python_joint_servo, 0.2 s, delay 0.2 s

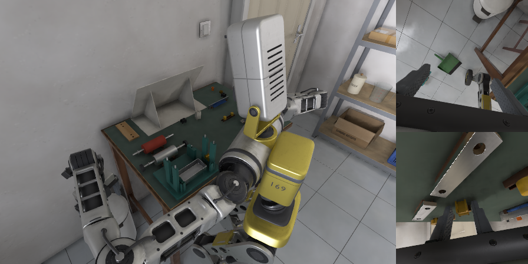R joints 102 123 -124 135 26 -74 -90, 247 -543 28, 31 -59 -75, 89 46 0, 33. L joints 112 74 -105 106 -83 95 -149, 400 371 141, 0 0 -100, 0 -100 0, 110. Torso joints 338. Base. Camera -56 574 805, 37 -66 -65, -86 -50 2
right.servo_j([1.780, 2.140, -2.162, 2.354, 0.445, -1.290, -1.571])
right.gripper.move(0.033)
left.servo_j([1.956, 1.293, -1.830, 1.846, -1.440, 1.651, -2.597])
left.gripper.move(0.110)
torso.move(0.338)
base.move(0.000, 0.000, 0.000)

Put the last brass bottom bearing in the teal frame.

right.servo_j([1.781, 2.140, -2.167, 2.351, 0.441, -1.285, -1.570])
right.gripper.move(0.000)
left.servo_j([1.955, 1.293, -1.830, 1.846, -1.441, 1.649, -2.597])
